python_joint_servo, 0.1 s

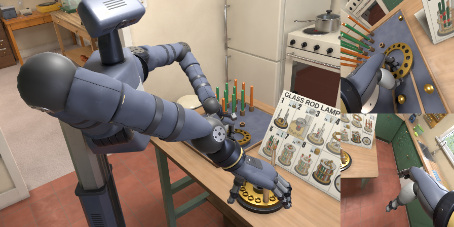R joints 6 135 -21 133 86 -23 50, 414 -372 340, 0 0 -100, 100 0 0, 96, tips 15 -12 123, 21 106 124, 4 106 125, -13 107 122, -28 104 102. L joints 71 59 -115 116 -147 73 -53, 421 302 35, -9 -13 -99, -66 -73 16, 24, tips 15 -28 124, 24 -67 125, 6 -67 125, -10 -41 58, -21 -41 52. Torso joints 781. Base. Camera 287 -917 892, -8 87 -49, 99 3 -11
right.servo_j([0.113, 2.350, -0.371, 2.316, 1.502, -0.398, 0.864])
right.gripper.move(0.096)
right.move_thumb(0.015, -0.012, 0.123)
right.move_index(0.021, 0.106, 0.124)
right.move_middle(0.004, 0.106, 0.125)
right.move_ring(-0.013, 0.107, 0.122)
right.move_little(-0.028, 0.104, 0.102)
left.servo_j([1.232, 1.022, -1.999, 2.019, -2.569, 1.279, -0.922])
left.gripper.move(0.024)
left.move_thumb(0.015, -0.028, 0.124)
left.move_index(0.024, -0.067, 0.125)
left.move_middle(0.006, -0.067, 0.125)
left.move_ring(-0.010, -0.041, 0.058)
left.move_little(-0.021, -0.041, 0.052)
torso.move(0.781)
base.move(0.000, 0.000, 0.000)

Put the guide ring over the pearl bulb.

right.servo_j([0.113, 2.350, -0.372, 2.317, 1.502, -0.397, 0.864])
left.servo_j([1.247, 1.026, -1.996, 2.055, -2.580, 1.332, -0.915])
left.gripper.move(0.009)
left.move_thumb(0.018, -0.058, 0.112)
left.move_index(0.022, -0.051, 0.120)
left.move_middle(0.006, -0.051, 0.119)
left.move_ring(-0.010, -0.041, 0.057)
left.move_little(-0.021, -0.042, 0.051)
